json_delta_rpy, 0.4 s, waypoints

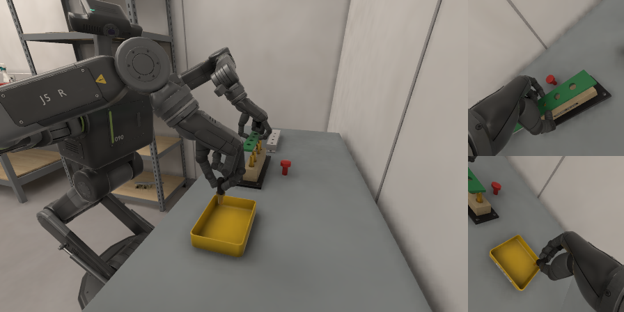R 572 -231 144, 0 -1 -100, 90 43 -1, 4, tips 14 36 124, 23 56 125, 6 55 126, -10 43 56, -22 42 51. L 535 117 105, 0 0 -100, -100 -9 0, 19, tips 17 -23 107, 17 -69 108, 6 -45 63, -10 -42 56, -22 -42 51. Base. Camera 725 -554 351, -33 85 -40, 93 36 0

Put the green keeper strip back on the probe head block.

{"right": {"position": {"x": -0.1, "y": 0.0, "z": 0.2}, "rotation": {"roll": 0.9, "pitch": 0.1, "yaw": 0.2}, "grip": 0.00, "thumb": {"thumb_x": 0.3, "thumb_y": 9.7, "thumb_z": -3.3}, "index": {"index_x": -1.2, "index_y": -5.7, "index_z": -1.9}, "middle": {"middle_x": -0.4, "middle_y": -6.0, "middle_z": -2.1}, "ring": {"ring_x": -0.1, "ring_y": 0.3, "ring_z": -0.2}, "little": {"little_x": 0.6, "little_y": -0.7, "little_z": 0.6}}, "left": {"position": {"x": 12.4, "y": -14.8, "z": -13.4}, "rotation": {"roll": 0.0, "pitch": 0.0, "yaw": 0.6}, "grip": 0.04, "thumb": {"thumb_x": 0.7, "thumb_y": -11.6, "thumb_z": -4.0}, "index": {"index_x": 1.7, "index_y": 10.8, "index_z": -4.9}, "middle": {"middle_x": 0.0, "middle_y": 0.0, "middle_z": -0.1}, "ring": {"ring_x": -0.2, "ring_y": -0.2, "ring_z": -0.1}, "little": {"little_x": 0.4, "little_y": 0.0, "little_z": -0.2}}}
